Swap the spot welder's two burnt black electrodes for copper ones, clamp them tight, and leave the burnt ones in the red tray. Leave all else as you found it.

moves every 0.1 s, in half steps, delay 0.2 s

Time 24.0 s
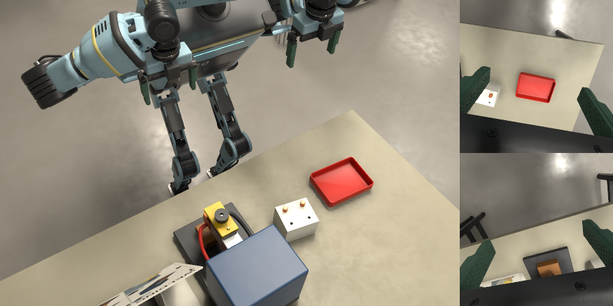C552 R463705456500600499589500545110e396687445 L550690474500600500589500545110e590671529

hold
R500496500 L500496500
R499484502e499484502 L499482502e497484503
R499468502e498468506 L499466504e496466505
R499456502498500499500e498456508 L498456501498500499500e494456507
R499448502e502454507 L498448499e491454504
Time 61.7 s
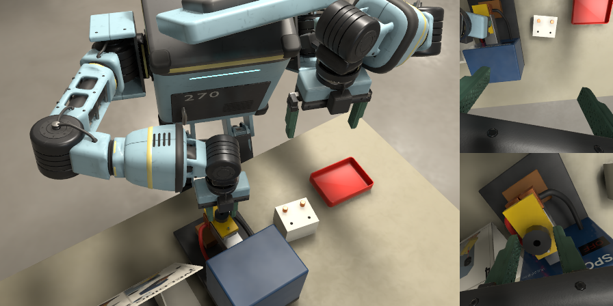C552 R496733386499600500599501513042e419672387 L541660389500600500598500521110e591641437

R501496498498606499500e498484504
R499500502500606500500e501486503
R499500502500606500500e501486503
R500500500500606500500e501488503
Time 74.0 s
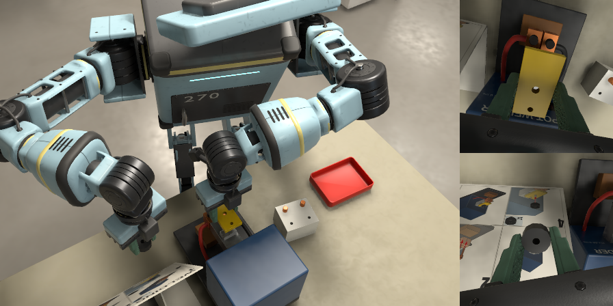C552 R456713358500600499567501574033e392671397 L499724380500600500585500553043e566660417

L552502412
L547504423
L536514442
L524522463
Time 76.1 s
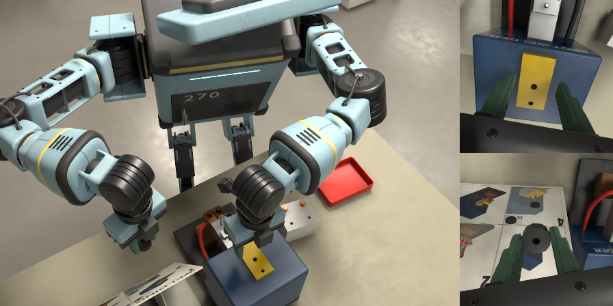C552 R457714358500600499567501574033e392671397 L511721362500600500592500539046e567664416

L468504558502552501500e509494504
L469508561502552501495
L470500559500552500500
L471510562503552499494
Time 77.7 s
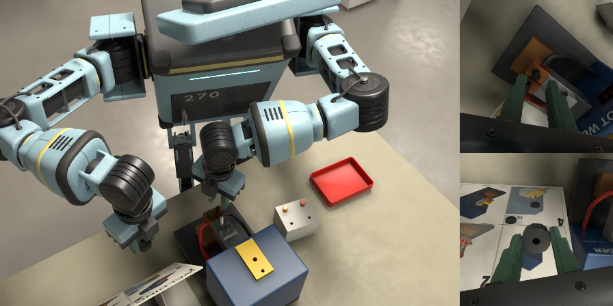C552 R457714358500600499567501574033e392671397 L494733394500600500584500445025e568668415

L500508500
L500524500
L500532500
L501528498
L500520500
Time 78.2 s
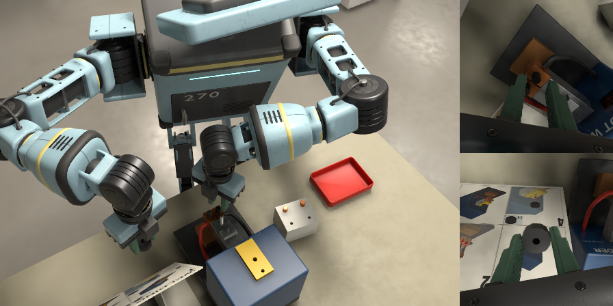C552 R457714358500600499567501574033e392671397 L494737394500600501584500445025e568669414

L500518500
L500514500
hold
hold
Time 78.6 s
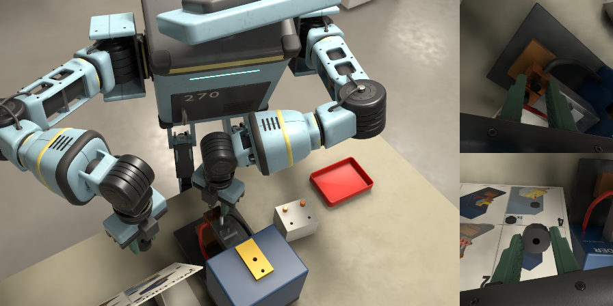C552 R457714358500600499567501574033e392671397 L494742394500600500584500445025e568672414

L500500500500500500483
hold
hold
hold
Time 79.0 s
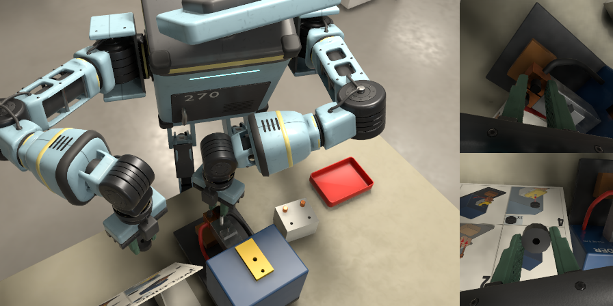C552 R457714358500600499567501574033e392671397 L494742394500600500584500445015e568672414

hold
L500500500500500500496
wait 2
L500482500
L500462500
L500452500
L499448502
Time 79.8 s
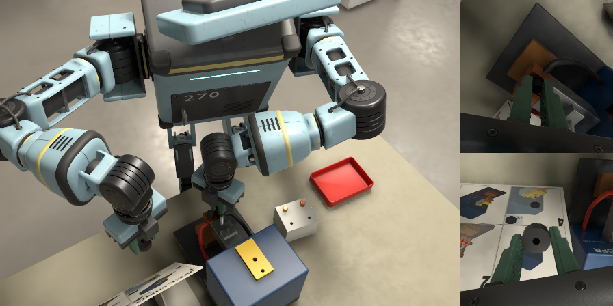C552 R457714358500600499567501574033e392671397 L494739394500600500584500445012e568670414

L499436502
L504420502e502454514
L519414507503496499500
L539418516506490501500
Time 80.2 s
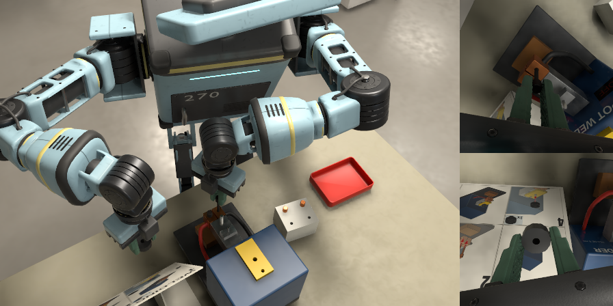C552 R457714358500600499567501574033e392671397 L494728394500600500584500445012e568666415

L568448530514482502500
L590478540518474504500
L599496544521472503500e598506537
L599500544521474503500e594508544
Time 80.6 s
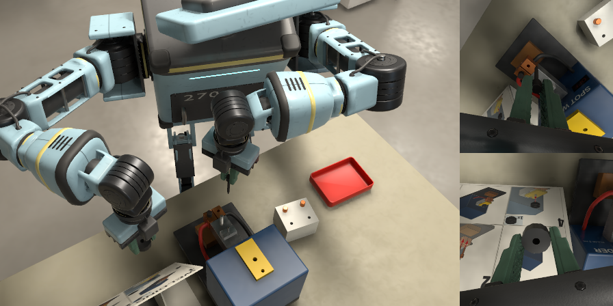C552 R456714358500600499567501574033e392671397 L505712399498600507589505454012e582659422

L600502547521472503500e596518549
L600504547522472501500e593520557
L600502547521474503500e588516566
L599506548521474503500
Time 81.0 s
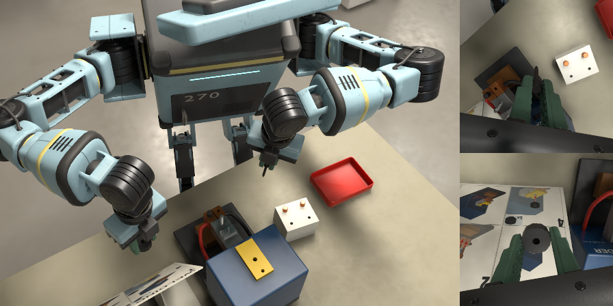C552 R456713358500600499567501574033e392671397 L527711409492598521596513475012e603661433

L598508546521472503500
L599526544523470502500
L591538541523472498500e559536572
L585550540524474496500e545534563
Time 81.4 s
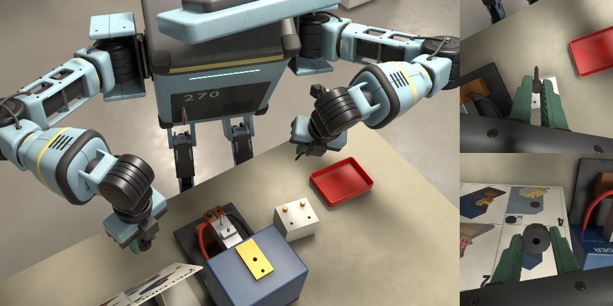C552 R457714358500600499567501574033e392671397 L546712418485594532598517495012e617666445

L578560536525476494500e537538557
L572570534525476494500e527542546
L567574531525478494500e525538545
L563576530522478495500e519536540
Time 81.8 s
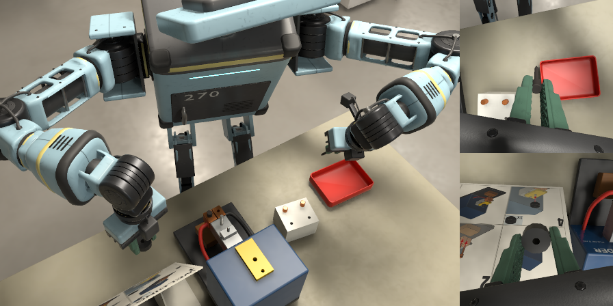C552 R456714358500600499567501574033e392671397 L567725428479586546597513521012e630677462

L556566526520480496500
L549556523517484497500
L536546517515488496500
L526532510509490495500
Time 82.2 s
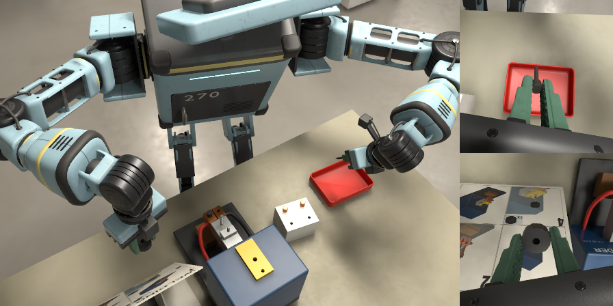C552 R457713358500600499567501574033e392671397 L579739433473579555593506536012e633683469

L519524507506492496500
L514518507504494500500
L509510504503498499500
hold
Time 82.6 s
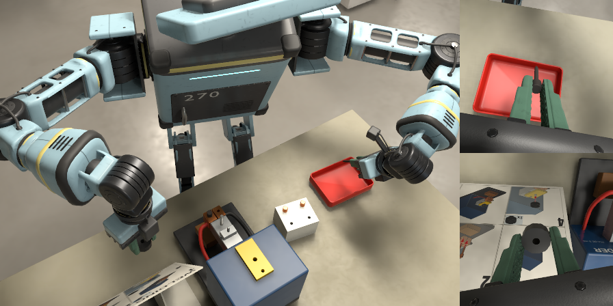C552 R457714358500600499567501574033e392671397 L586747436470575559590500544012e634687471

hold
hold
L499522497
L500542496
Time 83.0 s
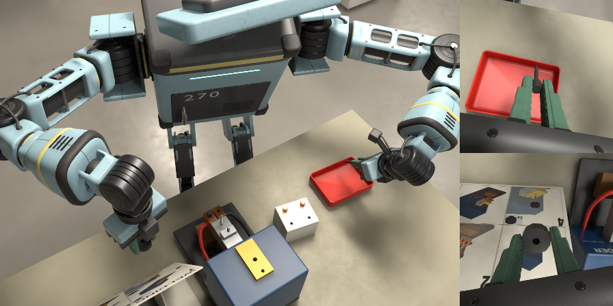C552 R457714358500600499567501574033e392671397 L587748437470574560589499545012e634687472

L499546497
L499540497e497506488
L499532497
L499522497
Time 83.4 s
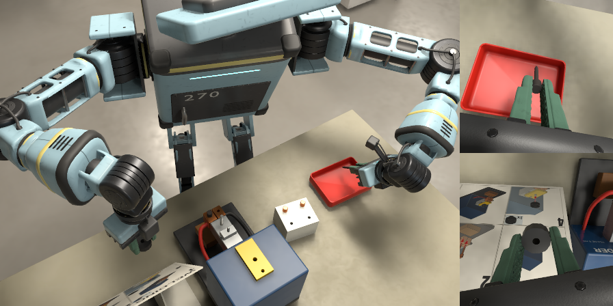C552 R457714358500600499567501574033e392671397 L587756436470574560589499545012e633690469

hold
L500504500
hold
hold
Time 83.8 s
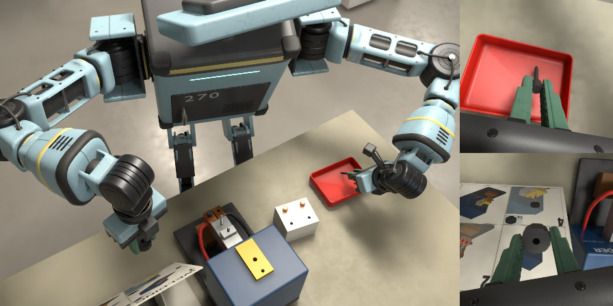C552 R457714358500600499567501574033e392671396 L586761436470574560589499545012e633691468

L500500500500500500515
L502500501500500500512
hold
L500500500
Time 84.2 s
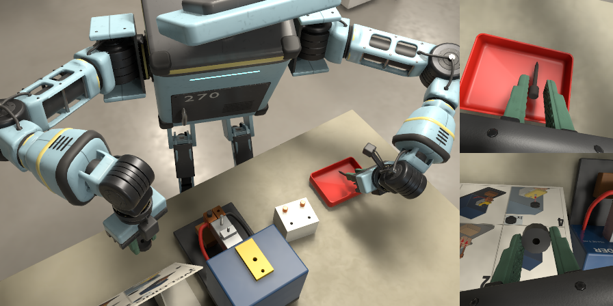C552 R457714358500600499567501574033e392671396 L586761436470574560589499545025e633691468

L500496500
L498474499
L495452497
L479440488491508500500
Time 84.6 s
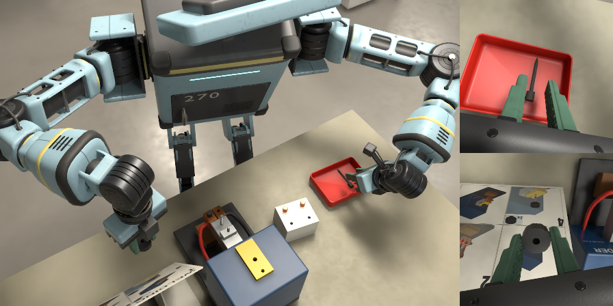C552 R457714358500600499567501574033e392671396 L587758436470574560589499545024e633690469

L462442478483516499505
L439456465473524496500
L425474454467530495497e476472442
L416480448464532496500e468470432
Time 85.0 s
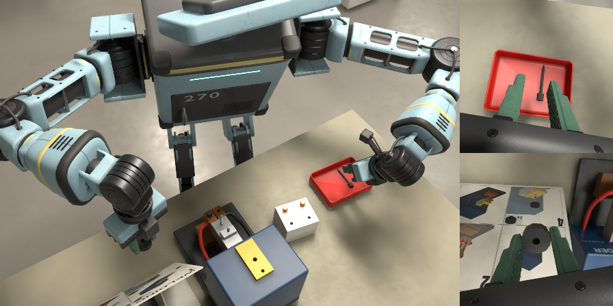C552 R457714358500600499567501574033e392671396 L580747432476580555593502537029e633687468

L415480445464532496500e463474432
L416482448464534496500e459476432
L415482447464534496500e454474432
L415482445464532496500e449474434
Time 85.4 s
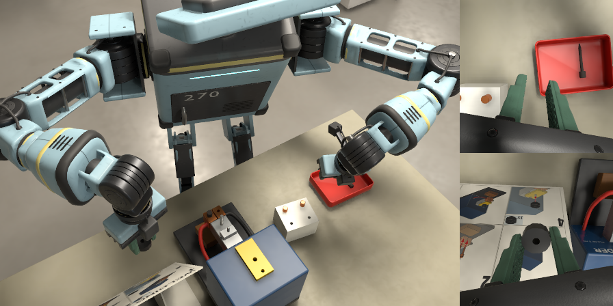C552 R457713358500600499567501574033e392670397 L560742419492594532599506508026e624679450

L420480445463530498505e448474442
L431496454468528498500e454484452
L444512463472524498497
L466524478483514499500
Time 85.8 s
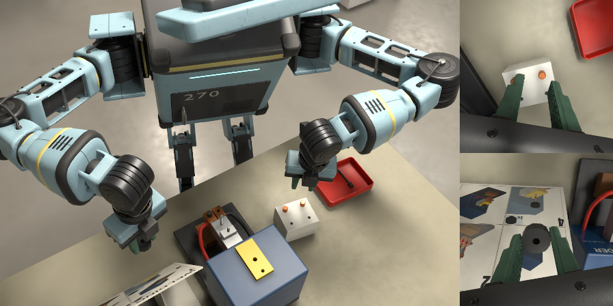C552 R456714358500600499567501574033e392670397 L544739409498599510599503486031e615675439

L485526491
L495528497
L498524499
L500516500
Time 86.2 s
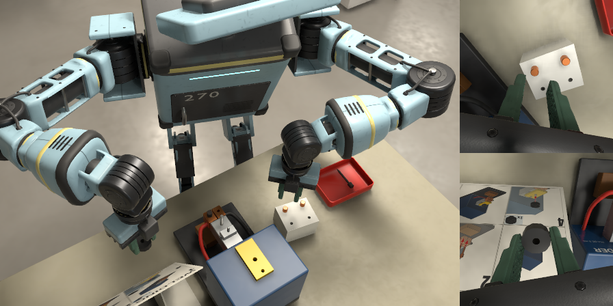C552 R457714358500600499567501574033e392671397 L537744405500600500597500477028e609676433

hold
hold
hold
L498520499
L498538499
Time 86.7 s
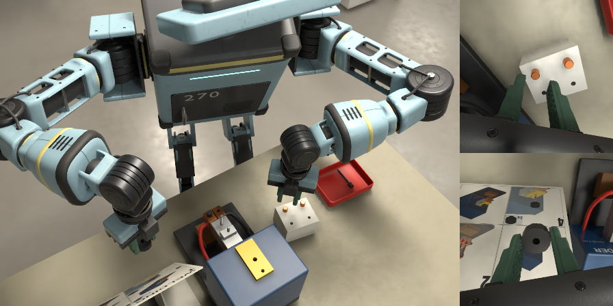C552 R457714358500600499567501574033e392671397 L537747405500600500597500477028e608678432

L499538497
L499530497
L501524498
L500518500
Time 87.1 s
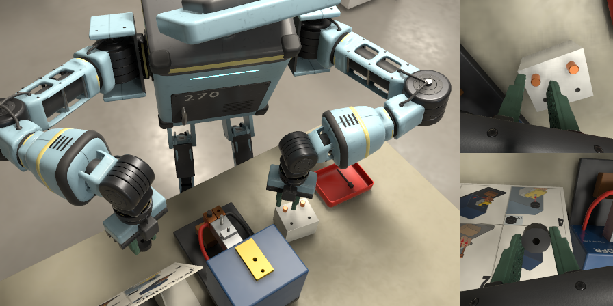C552 R457714358500600499567501574033e392671397 L537753404500600500597500478028e608681431

L498510499
hold
L500500500
L500500500500500500480
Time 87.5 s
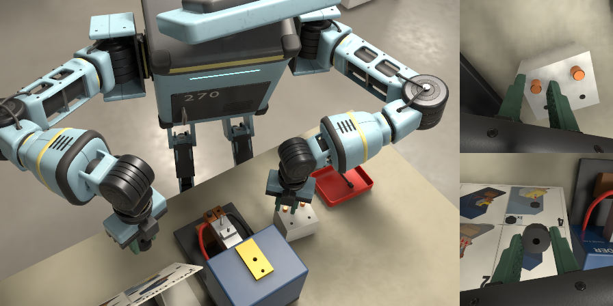C552 R457714358500600499567501574033e392671397 L537757404500600500597500477028e607684431

hold
hold
hold
hold
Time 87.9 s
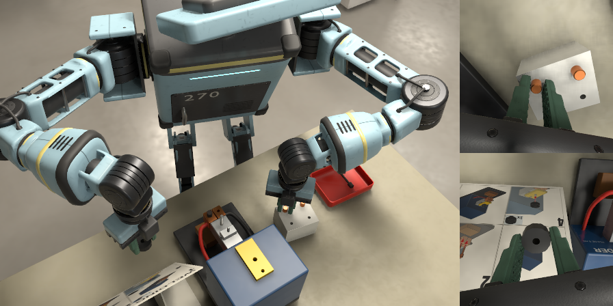C552 R457714358500600499567501574033e392671397 L537757404500600500597500477012e607684431

L500500500500500500495
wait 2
L500480500
L500462500e501472503
L500452500
L499450502
